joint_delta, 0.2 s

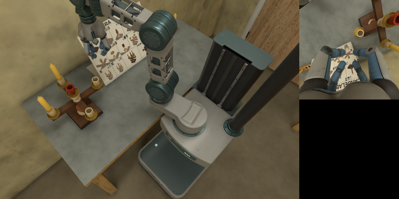R joints 79 -7 -1 90 -1 91 -2, 191 -465 299, 0 0 -100, 35 -94 0, 36, tips 0 -27 157, 29 0 157, 0 27 158, -28 0 157. Torso joints 594. Base. Camera 476 146 938, -37 -36 -86, -72 70 1

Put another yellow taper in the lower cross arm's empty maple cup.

R549537506529499466498488t500504498i495500498m500494498r505500498 B500500500
